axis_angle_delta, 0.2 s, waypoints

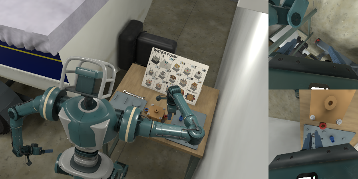R 337 -388 939, -12 -3 -99, 96 25 -12, 12. L 82 391 557, 61 -46 -64, 18 87 -46, 110. Base. Camera -761 -391 2283, 67 15 -72, 27 -96 6

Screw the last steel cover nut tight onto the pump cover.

right position: -0.2 1.1 0.7; rotation: 0.00 0.00 1.00 25.5; gripper: 0.7
left position: 0.0 0.0 0.0
